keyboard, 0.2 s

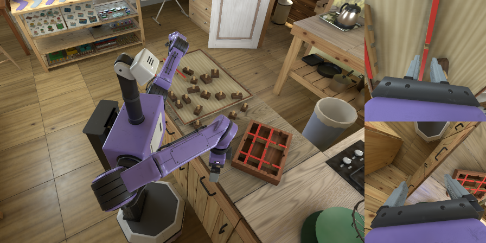R 115 729 422, 0 100 0, 16 0 99, 94. L -49 982 1418, 0 100 -1, 82 0 57, 30. Base. Camera 1067, 0 75 66, 100 0 0

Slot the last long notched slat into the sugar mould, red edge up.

L> a1 f1
